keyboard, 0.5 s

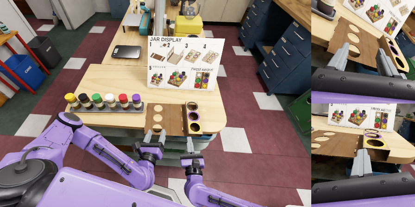R 161 631 245, 4 6 100, 96 -29 -2, 0. L 5 608 271, 26 22 94, 90 -41 -16, 62. Base. Camera 660, 0 81 59, 100 0 0

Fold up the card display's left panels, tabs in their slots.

R> d13 r32 w38 k18 q8 j1 L> a17 f42 s4 i8 q10 l12
